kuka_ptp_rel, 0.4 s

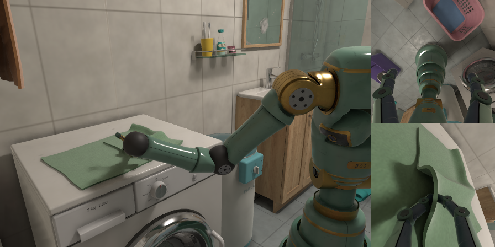R joints -3 36 76 82 -48 -102 106, -49 -627 879, -85 -29 -43, -52 47 71, 0, tips 0 -3 97, 0 5 98. L joints 100 18 -69 102 -82 111 -4, 358 -4 1022, 0 0 -100, 0 -100 0, 83, tips 0 50 96, 0 -49 97. Torso joints 311. Camera 711 -394 1204, -95 -8 -30, -7 100 -3

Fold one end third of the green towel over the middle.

R: PTP_REL {A1 1.97, A2 -0.92, A3 1.43, A4 1.94, A5 1.48, A6 2.27, A7 3.63}
R: SET_thumb({thumb_x 0.0, thumb_y -7.9, thumb_z 8.6})
R: SET_index({index_x 0.0, index_y 7.1, index_z 13.5})
